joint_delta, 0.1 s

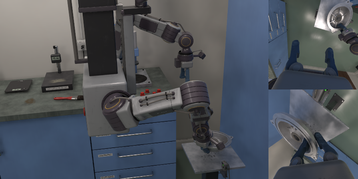R joints 115 25 41 113 24 9 35, 407 -90 78, 33 34 -88, -61 -63 -47, 7. L joints 165 0 30 102 18 -64 13, 356 92 327, 0 0 -100, 0 -100 0, 72. Torso joints 582. Base. Camera -9 -1187 850, 10 91 -39, 99 -13 -5

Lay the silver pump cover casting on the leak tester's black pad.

R503510499507490508492493 L499499500499500500500500
